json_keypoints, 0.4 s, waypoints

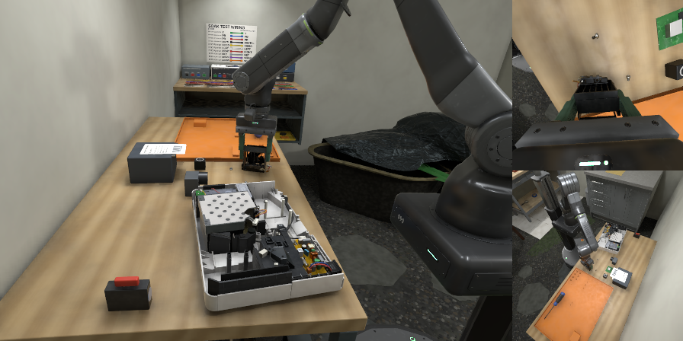R 506 -326 44, 0 1 -100, 98 -20 0, 67. Camera 566 523 379, -7 -91 -41, -100 6 5
{"arm": {"points": [505.6, -326.6, 163.6, 463.4, -317.3, 43.6, 548.4, -334.5, 43.7]}}

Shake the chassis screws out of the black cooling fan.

{"arm": {"points": [505.7, -326.6, 163.6, 469.1, -318.1, 43.6, 542.8, -333.4, 43.7]}}
